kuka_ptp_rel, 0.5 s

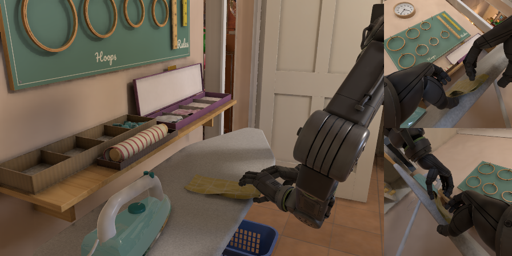R joints 21 18 -94 87 -86 -45 112, 338 132 881, 58 50 -64, 43 49 76, 39, tips 13 13 104, 18 65 105, 4 66 105, -10 66 102, -23 67 92. L joints 27 62 -103 107 -89 -66 138, 359 203 911, 71 -28 -64, -60 24 -77, 40, tips 13 -13 104, 18 -65 105, 3 -65 105, -10 -66 103, -23 -67 92. Torso joints 869. Base. Camera 79 1016 1366, 48 -82 -30, -86 -50 0

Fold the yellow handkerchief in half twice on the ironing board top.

R: GRIP(39.6)
L: PTP_REL {A1 -0.55, A2 -0.34, A3 -0.22, A4 -1.01, A5 -0.64, A6 -0.61, A7 0.68}
L: GRIP(26.9)
L: SET_thumb({thumb_x -0.1, thumb_y -8.2, thumb_z 0.0})
L: SET_index({index_x 0.0, index_y 6.9, index_z 0.0})
L: SET_middle({middle_x 0.0, middle_y 8.0, middle_z 0.0})
L: SET_ring({ring_x 0.0, ring_y 7.7, ring_z 0.0})
L: SET_little({little_x 0.0, little_y 5.4, little_z 0.0})
